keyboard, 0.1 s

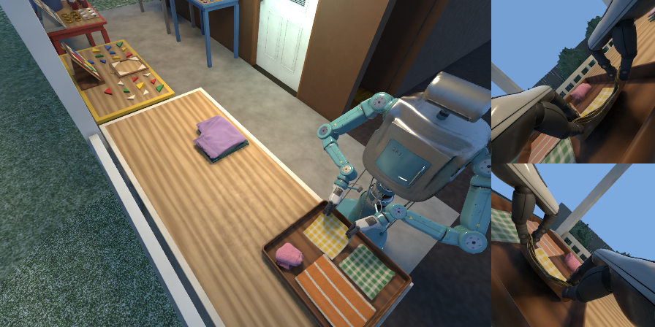R 442 1094 604, -26 91 -33, -55 -42 -72, 0, tips 15 37 126, 20 51 126, 3 51 126. L 521 1094 495, -39 91 -16, 84 42 33, 0, tips 15 -37 126, 22 -51 126, 4 -51 126. Base. Camera 1970, 3 77 64, 100 -4 0

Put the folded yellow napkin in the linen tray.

R> d3 f4 w3 L> d4 f4 w1
